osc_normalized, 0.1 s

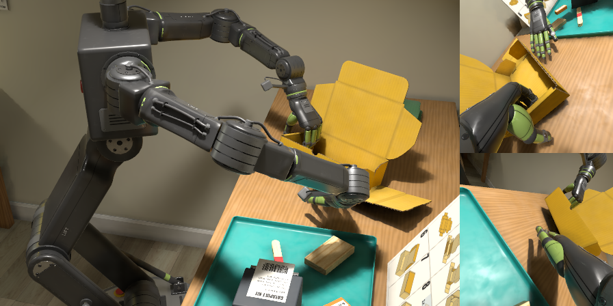R 483 -319 846, 0 5 -100, 3 100 5, 29, tips 56 104 74, 27 141 100, 4 153 102, -17 143 101, -40 123 85. L 494 -13 898, -16 6 -99, -47 87 13, 46, tips 15 -1 125, 21 -68 126, 4 -57 126, -13 -56 122, -28 -57 110. Base. Camera 67 -1422 1732, 14 85 -50, 98 -17 -2

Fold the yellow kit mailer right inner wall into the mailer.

[0.000, 0.000, 0.000, 0.000, 0.000, 0.000, 0.41, 0.000, 0.000, 0.000, 0.000, 0.000, 0.000, 0.000, 0.000, 0.000, 0.000, 0.000, 0.000, 0.000, 0.000, 0.000, 0.000, 0.000, 0.000, 0.000, 0.000, 0.000, 0.16, -0.003, -0.010, 0.000, 0.000, 0.000, 0.000, 0.000, 0.011, -0.002, 0.000, 0.007, 0.000, 0.000, 0.000, 0.000, 0.000, 0.000, 0.000]
